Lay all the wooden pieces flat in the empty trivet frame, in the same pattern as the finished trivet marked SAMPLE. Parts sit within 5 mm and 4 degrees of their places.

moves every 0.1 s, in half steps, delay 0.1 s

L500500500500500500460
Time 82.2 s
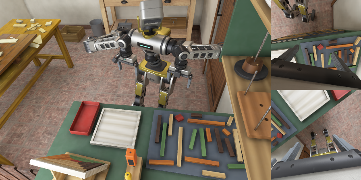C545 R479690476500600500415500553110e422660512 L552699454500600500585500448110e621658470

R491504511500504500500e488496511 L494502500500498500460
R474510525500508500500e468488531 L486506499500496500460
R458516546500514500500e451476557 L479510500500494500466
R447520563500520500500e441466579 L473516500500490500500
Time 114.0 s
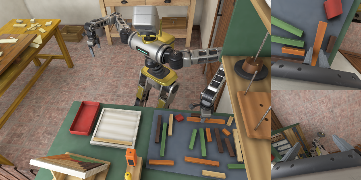C545 R407718578500600500527500596110e451677634 L583746421500600500514500599021e625667475

L409484497500476500500
L404490497500474500500
L404496500500474500500
L405500501500472500500e469528410
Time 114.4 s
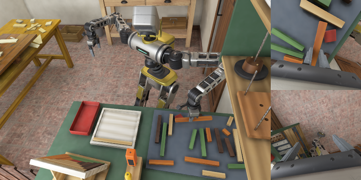C545 R407718578500600500527500596110e451677634 L562743421500600500494500600021e621670458

L405502501501472501500
L405500501500472503500
L406498503499472501500
L405498504500472500500
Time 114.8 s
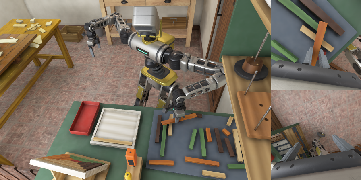C545 R407718578500600500527500596110e451678634 L541743421500600500473500596021e611676438

L402498504500472500500
L403500503500474500500
L404500500499474501500
L402500498499472501500e406514442
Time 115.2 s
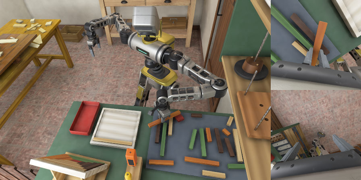C545 R407718578500600500527500596110e451678634 L519743422500600499454501589021e591682421

L402502501500472500500
L403502503500472500500
L405502504500474503500
L403500503500474503500
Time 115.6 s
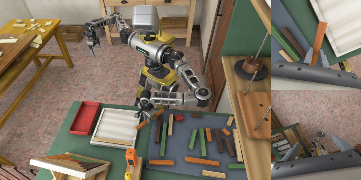C545 R407718578500600500527500596110e451677634 L498744422500600500436500577021e569685411

L402498501499472501500
L403498503499472501500
L406498506500474500500e408500499
L406498506500474500500
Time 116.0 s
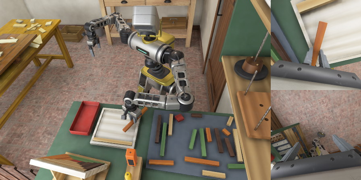C545 R407718578500600500527500596110e451677634 L476744423500600500421500562021e547687410

L405500501499474501500
L408502502499474501500
L409500503499472501500
L409500506499472501500
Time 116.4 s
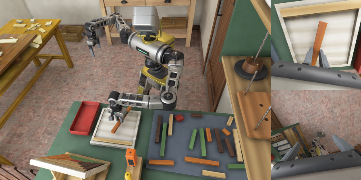C545 R407718578500600500527500596110e451677634 L455744424501600499410501544021e526687414

L407502507499474501500
L408504504500474503500
L412506500500474503500
L428508497499480501500
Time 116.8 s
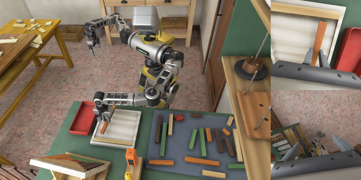C545 R407718578500600500527500596110e451677634 L435745425500600499403500525021e507687425

L449510497499486501500
L473512497
L492514497
hold
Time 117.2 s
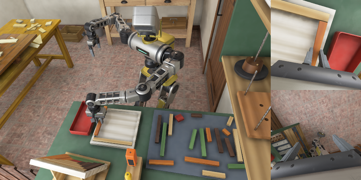C545 R407718578500600500527500596110e451677634 L428747425500600499402500518021e500688431

hold
hold
L500508497501500499500
L499514496504500499500
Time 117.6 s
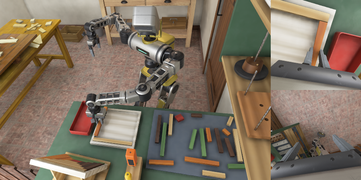C545 R407718578500600500527500596110e451677634 L428748424500600499402500518021e499688431

L499516496
L497512497
L497506497
L498500494
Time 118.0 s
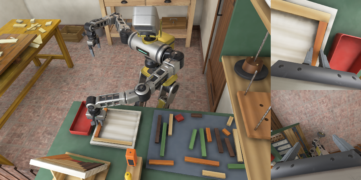C545 R407718578500600500527500596110e451677634 L427750424500600501402500519021e498690433

hold
hold
L500500497
L500500497500500500500
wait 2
L500504497
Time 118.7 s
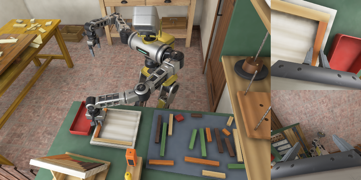C545 R407718578500600500527500596110e451677634 L427750423500600501402500519021e498690433

L500508497497500500500
L499510496496500501500
L497512497
L497508497
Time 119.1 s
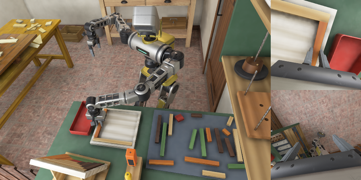C545 R407718579500600500527500596110e451677634 L427752423500600499402500519021e498690433

L497504497
L497502497
hold
hold
